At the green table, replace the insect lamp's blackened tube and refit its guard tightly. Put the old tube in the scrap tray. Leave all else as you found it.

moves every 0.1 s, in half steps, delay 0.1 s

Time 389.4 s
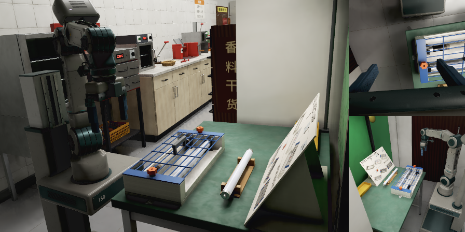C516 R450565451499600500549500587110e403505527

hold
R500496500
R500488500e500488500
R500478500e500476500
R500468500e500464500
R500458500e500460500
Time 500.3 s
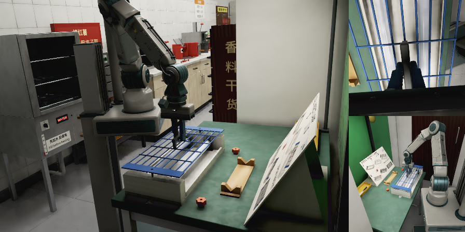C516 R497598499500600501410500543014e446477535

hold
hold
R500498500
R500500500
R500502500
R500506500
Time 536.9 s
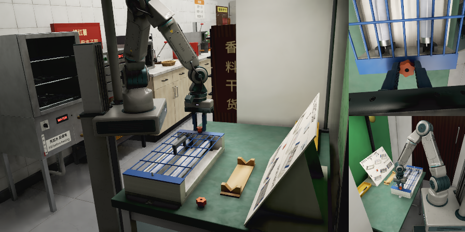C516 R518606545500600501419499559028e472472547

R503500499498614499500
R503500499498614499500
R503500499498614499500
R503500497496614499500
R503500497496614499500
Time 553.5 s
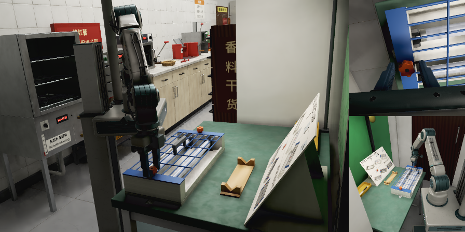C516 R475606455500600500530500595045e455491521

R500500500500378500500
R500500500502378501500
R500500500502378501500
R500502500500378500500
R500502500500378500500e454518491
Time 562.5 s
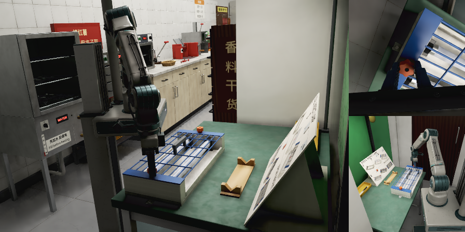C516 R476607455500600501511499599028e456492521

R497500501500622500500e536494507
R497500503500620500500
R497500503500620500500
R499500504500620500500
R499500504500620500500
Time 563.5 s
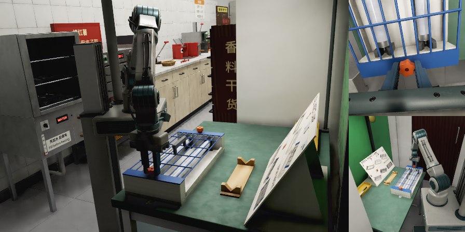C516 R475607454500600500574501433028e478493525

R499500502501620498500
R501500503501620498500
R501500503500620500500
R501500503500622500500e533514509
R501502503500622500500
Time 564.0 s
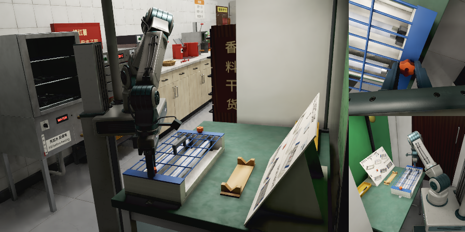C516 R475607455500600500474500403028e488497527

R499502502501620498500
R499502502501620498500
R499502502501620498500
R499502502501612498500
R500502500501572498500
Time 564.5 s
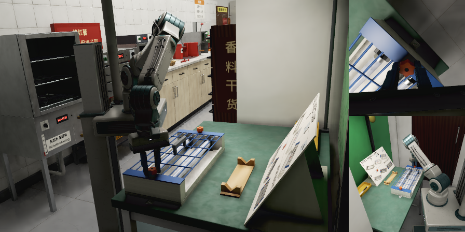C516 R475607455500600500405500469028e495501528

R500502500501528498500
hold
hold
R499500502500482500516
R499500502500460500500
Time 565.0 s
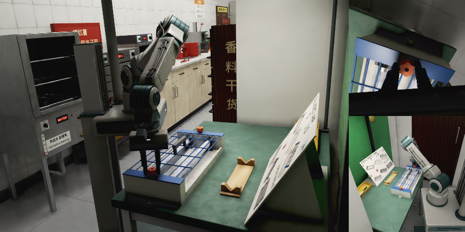C516 R475607455499600500400499500028e498503529

R499500502500426500500
R500498500500398500500
R501498498500384500500
R501498498500382500500
R500500500500382500500
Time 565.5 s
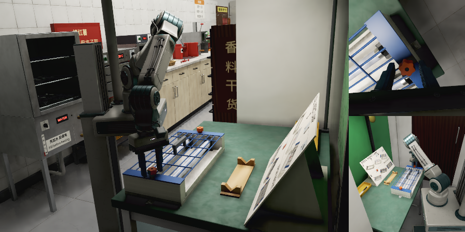C516 R475607455500600500431500427044e490498527

R499500502500382500500
R500500500500380500500
R500498500500380500500
R500498500500382500500
R500500500499382502500
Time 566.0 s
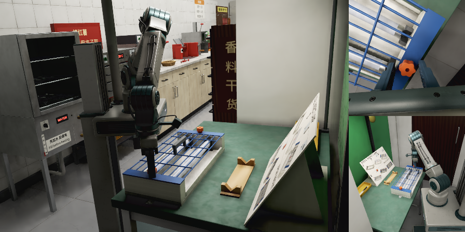C516 R475607455500600500532500405044e480494525

R500500500499382502500
R500500500500382500500
R500500500500382500500
R498498499500382500500
R500498500500382500500
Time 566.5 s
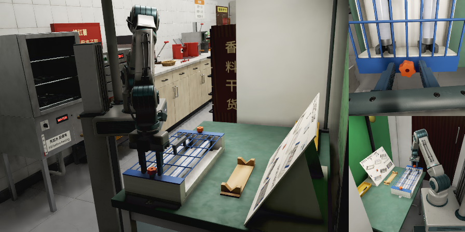C516 R475607455500600500596500473044e472492524

R500500500500382500500e454496491
R500500500499380502500
R500500500499380502500
R499500502501382503500
R499500502502382501500
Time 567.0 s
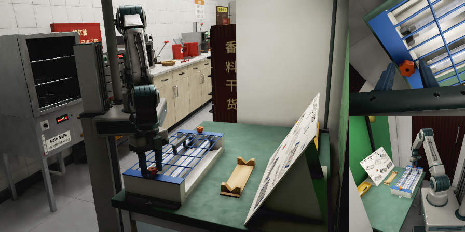C516 R475607455500600500569500573044e461491522

R500500500502382501500
R500500500500382500500
R500500500500382500500
R500500500500382500500e454512491
R500500500500382500500
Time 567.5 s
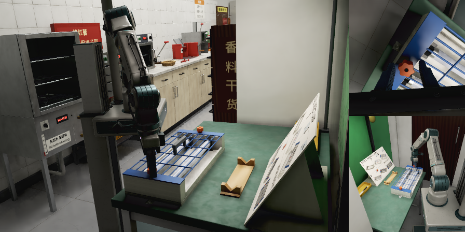C516 R475606455500600500458500591044e448493519

R500502500500382500500
R500500500500380500500
R500500500502386501500
R500500500500412500500
R502500501500442500477
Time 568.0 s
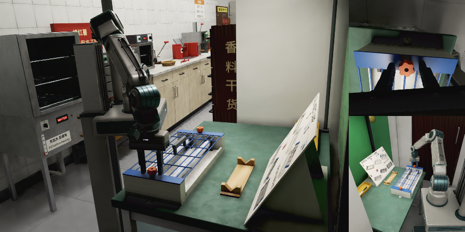C516 R475606455500600501400500509044e439497518

R501500503500468500500
R500500500500494500500
R500500500500542500500
R500500500500588500500
R500500500498610499500
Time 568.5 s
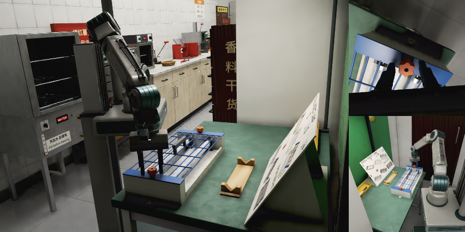C516 R475606455500600500401500510035e441496518

R497500501498616499500
R497500501500616500500
R499500502500614500500e534490507
R499500502500614500490
R499500502500616500500
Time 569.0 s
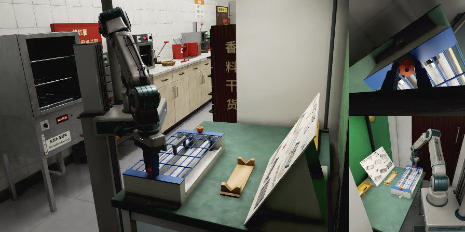C516 R475607455500600500458500591028e450493520

R497500501500616500500
R497500501500614500500
R497500501500614500500
R499500502500616500500
R499500502500616500500
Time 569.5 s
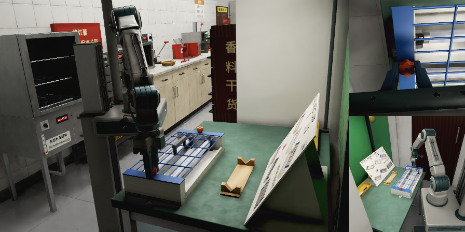C516 R475607455500600500558500581028e461492522

R499500502500614500500
R499500504500614500500
R499500504500616500500
R499500504500616500500
R499500502500614500500
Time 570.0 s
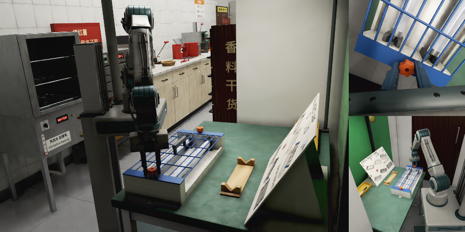C516 R475607455500600500599500490028e472492524

R499500502499614497500
R499500502499614497500
R499500502500614500500e531506508
R499500502500616500500
R499500502501616498500
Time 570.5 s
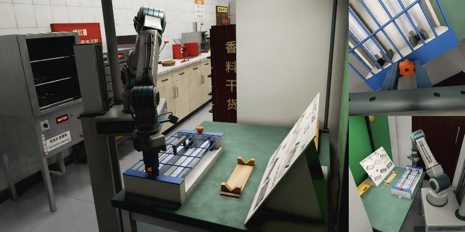C516 R475607455500600500541500409028e481494525

R501500503501614498500
R501500503500614500500
R501502503500614500500
R501502503500614500500
R499502502501612498500
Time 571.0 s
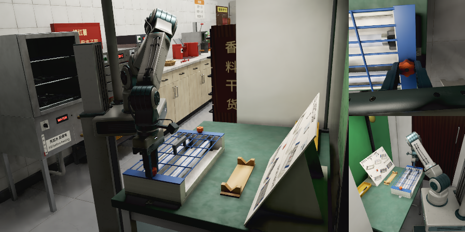C516 R475607455500600500442500419028e491499527

R499502502501596498500
R499502502501574498500
R501502503502542501500
hold
hold
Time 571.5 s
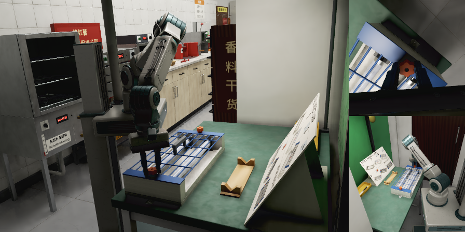C516 R475607455500600500404500471028e496502528

hold
R499500502500522500500
R500500500501542498500
R500500500501550498500
R500500500500548500500
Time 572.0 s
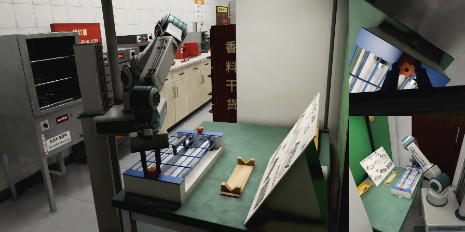C516 R475607455500600500401500489029e497503528

R500500500500530500500
R500500500500512500500
hold
hold
R500500500500484500516
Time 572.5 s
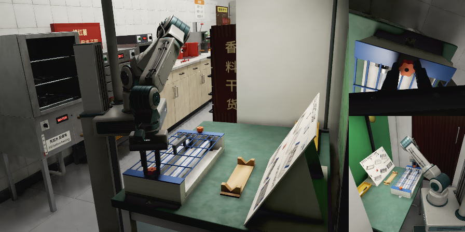C516 R475607455500600500400500507028e498504528

R500500500500462500500
R499500502500430500500
R499500502500404500500
R500498500500390500500
R500500500499388502500
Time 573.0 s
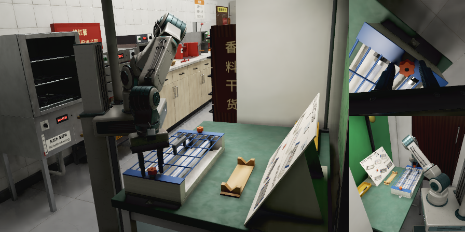C516 R475607455500600500412500452044e493500527

R500500500499388502500
R499500502500392500500
R498498499500416500500
R498500499500442500477
R502500501500468500500
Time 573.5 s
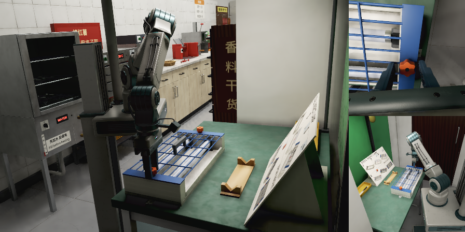C516 R474607455500600500482500402043e486496526

hold
R501498503500510500500
R501498503500528500500
R501498503500538500500
R501498503500538500490
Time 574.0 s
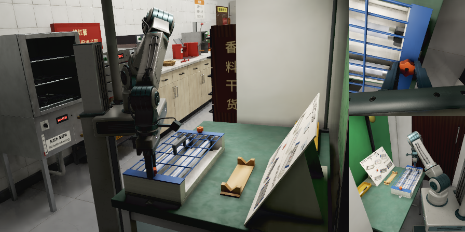C516 R475607455500600500480500402028e487497526

R502498501500528500500
hold
hold
hold
hold
R500498500498504499532
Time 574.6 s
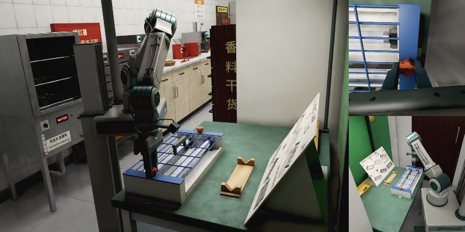C516 R475607455499600500467500405028e488497527

hold
R499500502
hold
hold
R498496499
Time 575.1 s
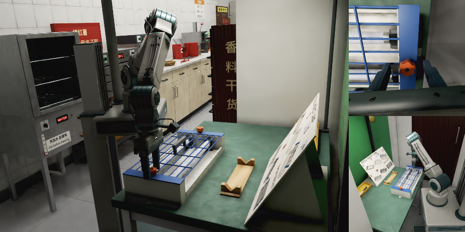C516 R475607455500600500466500406060e488497527

R498476499502500501530
R499440502
R500414506
R498408516
R495414530
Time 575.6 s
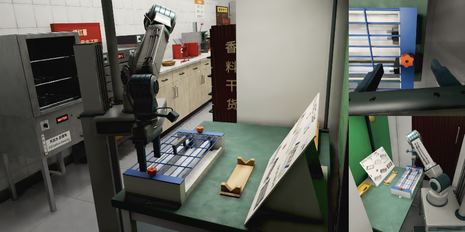C516 R474594456499600500466500406090e487489533

R492422544501500498500
R488430558
R487438568
R489456556
R496478528
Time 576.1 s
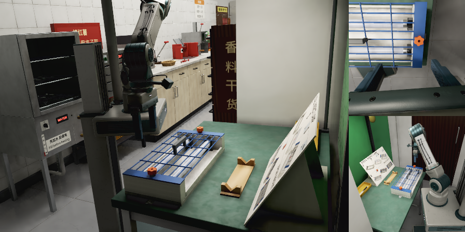C516 R472575469500600500466500406090e482475548

R500496506
hold
hold
hold
hold
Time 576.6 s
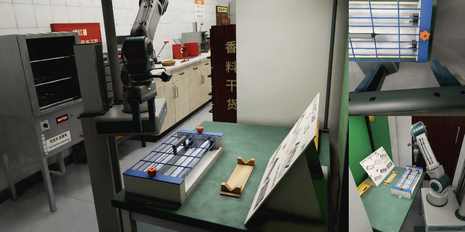C516 R472574471500600500466500406090e482474549

hold
hold
hold
hold
hold
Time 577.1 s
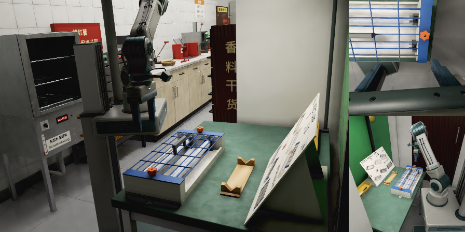C516 R472574471500600500466500406090e482474549

hold
hold
hold
hold
hold
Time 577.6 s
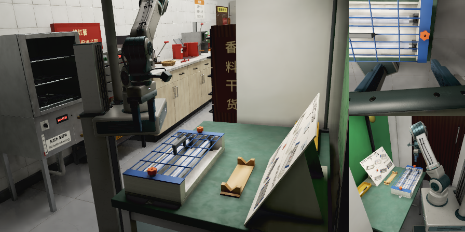C516 R472574471500600500466500406090e482474549

done
